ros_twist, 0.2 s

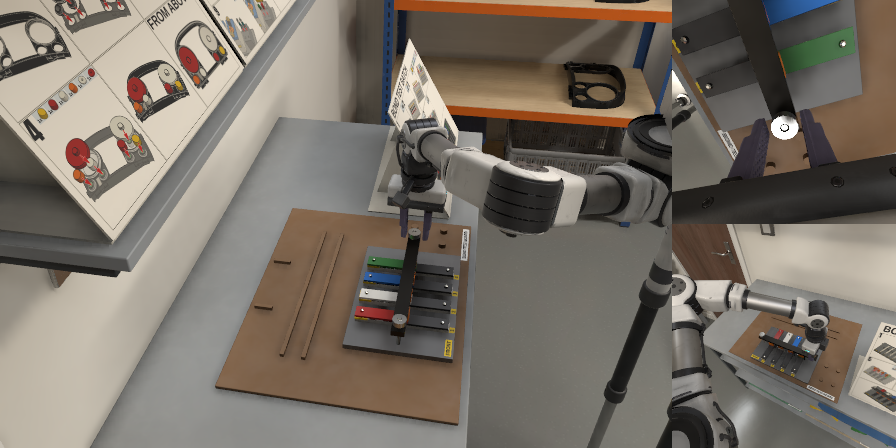R 640 -69 85, 0 0 -100, 100 -7 0, 33. Base. Camera 573 1006 915, 17 -78 -60, -98 -20 -2

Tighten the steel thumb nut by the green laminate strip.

twist: {linear: {x: 0.000, y: 0.000, z: 0.000}, angular: {x: 0.00, y: 0.00, z: 0.00}}
gripper: {position: 0.012}
cmd_vel: {linear: {x: 0.000, y: 0.000}, angular: {z: 0.00}}
